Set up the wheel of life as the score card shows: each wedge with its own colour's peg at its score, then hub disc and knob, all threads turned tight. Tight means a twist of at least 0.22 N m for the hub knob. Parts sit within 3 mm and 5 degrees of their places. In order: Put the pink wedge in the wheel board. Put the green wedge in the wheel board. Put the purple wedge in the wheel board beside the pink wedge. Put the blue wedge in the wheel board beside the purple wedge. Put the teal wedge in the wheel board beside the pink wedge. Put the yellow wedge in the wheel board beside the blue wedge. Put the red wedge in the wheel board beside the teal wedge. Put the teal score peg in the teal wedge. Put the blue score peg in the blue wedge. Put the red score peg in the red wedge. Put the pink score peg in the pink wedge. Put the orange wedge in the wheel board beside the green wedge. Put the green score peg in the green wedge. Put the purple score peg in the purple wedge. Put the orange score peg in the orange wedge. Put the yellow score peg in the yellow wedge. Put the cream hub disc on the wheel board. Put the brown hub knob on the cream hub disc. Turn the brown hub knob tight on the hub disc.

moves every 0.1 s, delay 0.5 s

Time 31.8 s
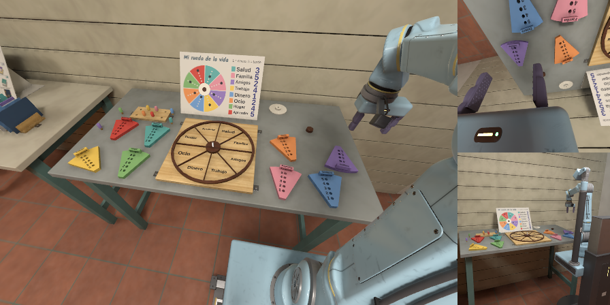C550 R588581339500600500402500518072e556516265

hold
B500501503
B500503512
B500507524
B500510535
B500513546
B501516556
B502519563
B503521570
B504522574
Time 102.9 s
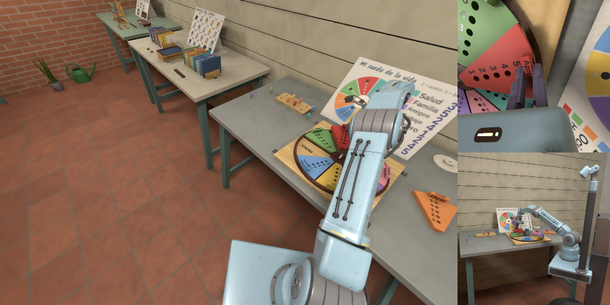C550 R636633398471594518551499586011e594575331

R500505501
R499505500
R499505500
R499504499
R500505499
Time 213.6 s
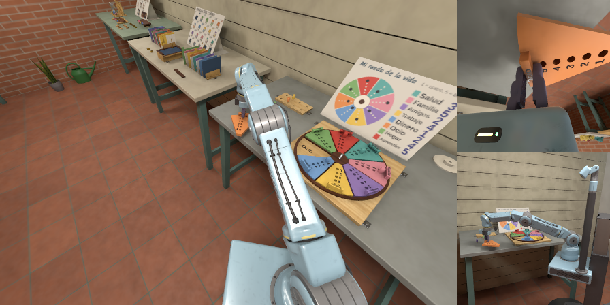C550 R521634422500600500481500402011e528578341

R542500470499472500500
R542500470500473500500
R543499470500474500500e525480481
R542500470499476500500e530482481
R541501471499478500500e539484480
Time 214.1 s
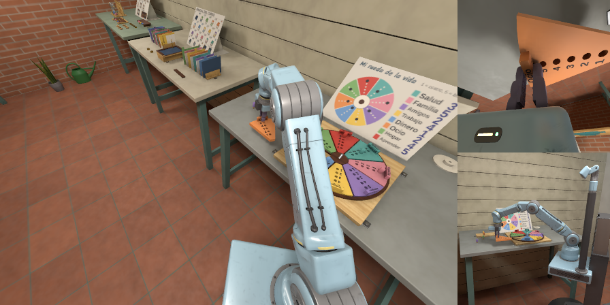C550 R543630408500600500527500404011e538555330

R541501473500481500500e543488480
R534505477500485500500e539493483
R524510484500490500500e530498490
R514513491500494500500e520502497
R505509496e510503500
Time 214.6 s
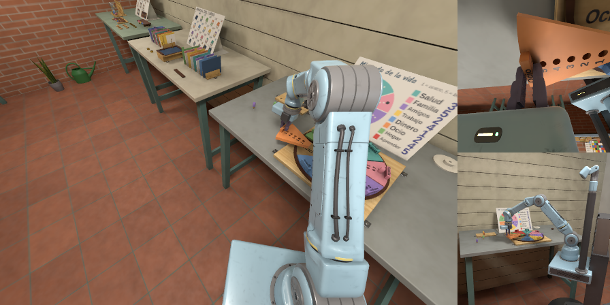C550 R566630391500600500570500429011e554542319

hold
hold
R500500501
R500501501e505501500
R500504500e507502500
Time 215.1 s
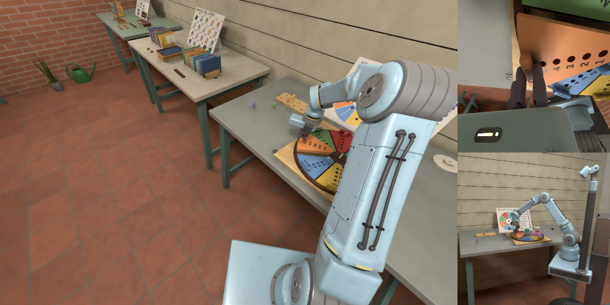C550 R582634381500600500586500449011e572539312

R500505499500499500500e507503501
R500504499e506502500
R501502499e506502500
R501502500e506502500
R501503500e506502501
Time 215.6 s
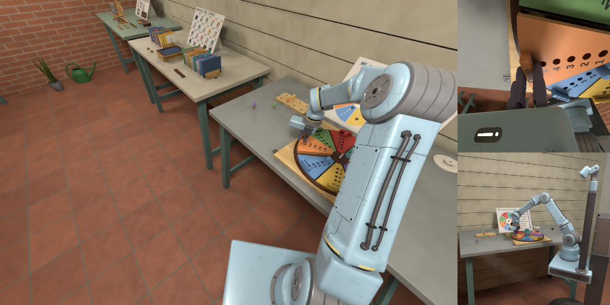C550 R582635380500600500586500449011e574540312

R500504500e505503501
R500505500e505503501
R500505500e506503501
R500504500e506502501
Re503502500
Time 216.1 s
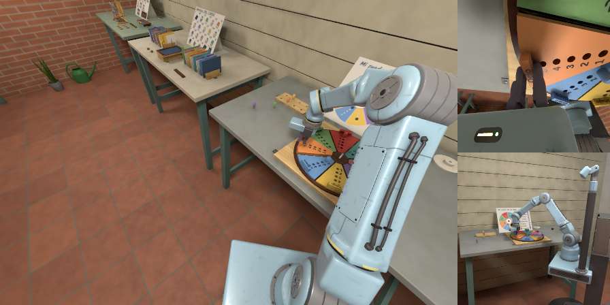C550 R582637380500600500587500450011e577541312

hold
hold
hold
R500500500500500500516
hold
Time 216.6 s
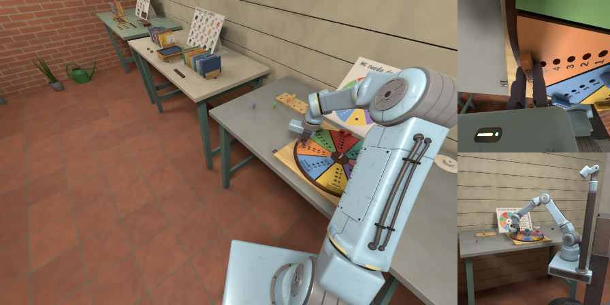C550 R582640380500600500587500450011e580543312

hold
hold
hold
hold
R500492500
R500478500
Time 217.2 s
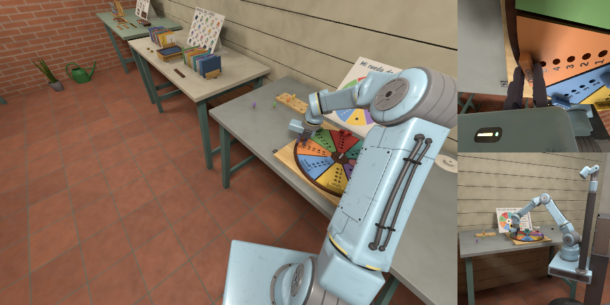C550 R582639380500600500587500450020e580543312

R499469507502500499500
R497470520504499498500
R494479535507498496500
R492491546510497494500
R490498553513496493500
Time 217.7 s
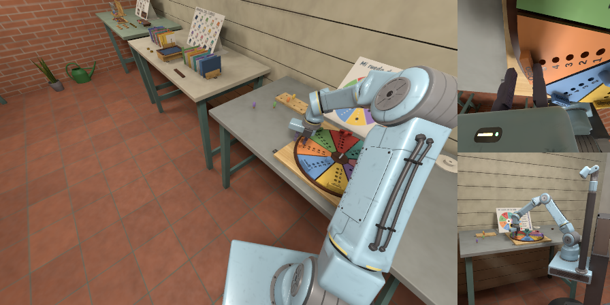C550 R582637380500600500587500450027e580542312

R491501555515495493500
R491501555517495492500
R491501555517494492500
R490500555518494492500
R491501556518495493500
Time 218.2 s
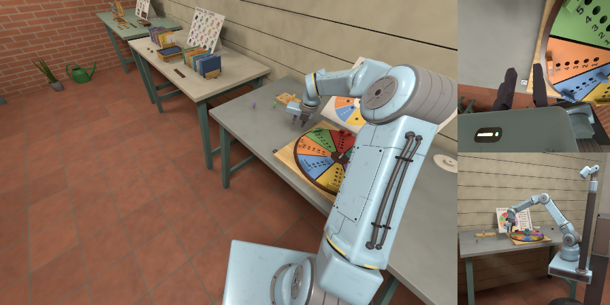C550 R580626397507599513588500453027e576542314

R490501556518495493500
R491502556518494494500
R491504552516495495500
R492509548514496495500
R494514538511497496500
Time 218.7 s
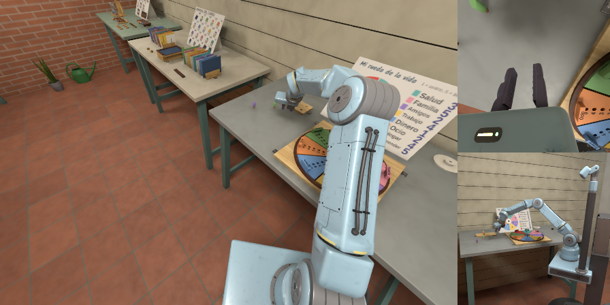C550 R575626427518589543592500462027e569553326

R496519525508497498500
R498516513505498499500
hold
hold
hold
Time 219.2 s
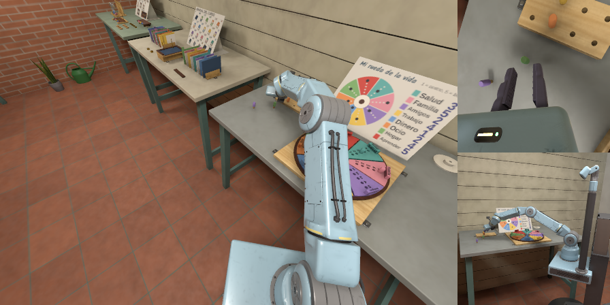C550 R571628454522571567595500469027e562571340

hold
hold
R501508500
R502516500
R501519500
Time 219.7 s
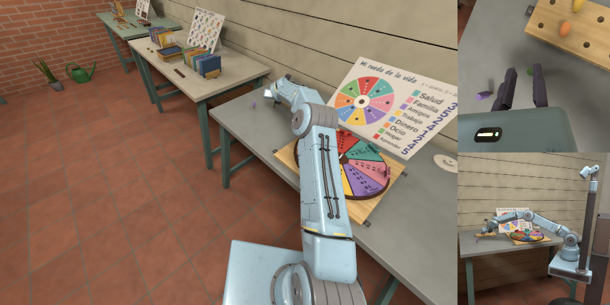C550 R570633459521567571596500471027e560579344

R500516500
R498513501
R498509501
R498504501
hold
hold
